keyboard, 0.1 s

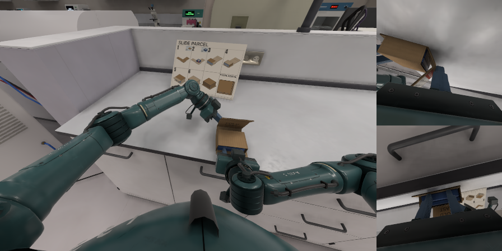R 155 385 270, 18 53 83, -98 0 21, 36. L 157 364 406, 72 65 -24, 24 9 97, 0. Base. Camera 1302, 0 68 74, 100 0 0

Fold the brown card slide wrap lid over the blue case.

L> s1
